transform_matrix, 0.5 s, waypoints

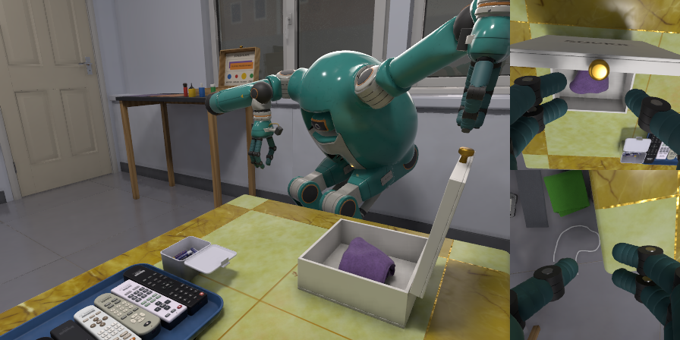R 416 16 127, -1 0 -100, 94 33 0, 27, tips 0 -22 145, 12 22 146, -12 21 146. L 418 678 336, 6 -10 -99, 89 45 1, 46, tips 0 33 145, 12 -30 146, -12 -30 146. Base. Camera 965 977 413, -45 -85 -27, -88 48 -3
right matrix: -0.331 0.944 -0.005 0.416 0.944 0.331 0.000 0.016 0.002 -0.005 -1.000 0.127; gripper: 0.027; thumb: 0.000 -0.022 0.145; index: 0.012 0.022 0.146; middle: -0.012 0.021 0.146
left matrix: -0.446 0.893 0.060 0.418 0.888 0.450 -0.099 0.678 -0.116 0.009 -0.993 0.336; gripper: 0.046; thumb: 0.000 0.033 0.145; index: 0.012 -0.030 0.146; middle: -0.012 -0.030 0.146
base: 0.000 0.000 0.000

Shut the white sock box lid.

right index: 0.012 0.021 0.146; middle: -0.012 0.022 0.146
left matrix: -0.447 0.893 0.057 0.413 0.888 0.450 -0.093 0.688 -0.109 0.009 -0.994 0.334; gripper: 0.050; thumb: 0.000 0.034 0.145; index: 0.012 -0.033 0.146; middle: -0.012 -0.033 0.146
